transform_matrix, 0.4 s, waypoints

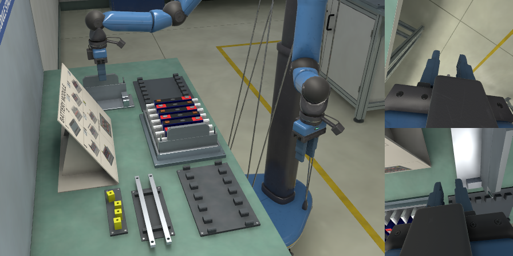R 652 -292 157, 0 0 -100, -31 -95 0, 24. L 335 497 118, 0 0 -100, -100 -1 0, 33. Base. Camera 1229 1212 895, -47 -71 -53, -83 56 0
right matrix: 0.949 -0.315 -0.002 0.652 -0.315 -0.949 -0.003 -0.292 -0.001 0.004 -1.000 0.157; gripper: 0.024
left matrix: 0.007 -1.000 0.000 0.335 -1.000 -0.007 0.000 0.497 0.000 0.000 -1.000 0.118; gripper: 0.033
base: 0.000 0.000 0.000

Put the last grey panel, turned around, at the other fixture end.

right matrix: 0.949 -0.315 -0.002 0.652 -0.315 -0.949 -0.003 -0.291 -0.001 0.004 -1.000 0.158
left matrix: 0.007 -1.000 0.000 0.334 -1.000 -0.007 0.000 0.498 0.000 0.000 -1.000 0.118
base: -0.020 -0.073 -0.011
